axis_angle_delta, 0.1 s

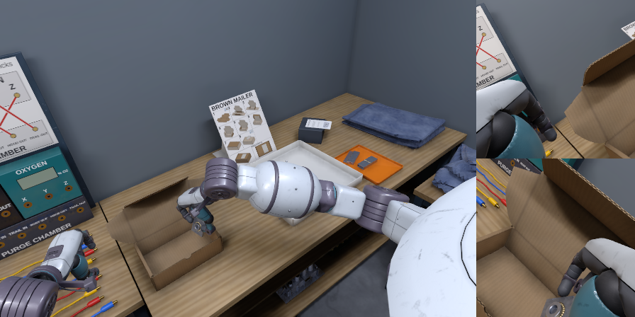R 782 -13 118, -1 -1 -100, 97 26 -1, 25, tips 24 27 134, 25 88 136, 9 56 79. L 800 278 185, 37 -25 -89, -87 24 -43, 30, tips 21 -23 153, 22 -93 154, 9 -54 93. Base. Camera 151 202 808, 70 -42 -57, -57 -82 -9

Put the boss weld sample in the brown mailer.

right position: 0.6 5.5 -0.2; rotation: 0.42 -0.29 0.86 1.0; gripper: 1.0; thumb: 0.0 0.7 -0.2; index: 0.1 -0.8 -0.3; middle: 0.0 0.0 0.0
left position: 0.0 0.0 0.0; rotation: -0.88 -0.40 -0.25 0.1; gripper: 3.0; thumb: 0.0 0.1 0.0; index: 0.0 0.0 0.0; middle: 0.0 0.0 0.0
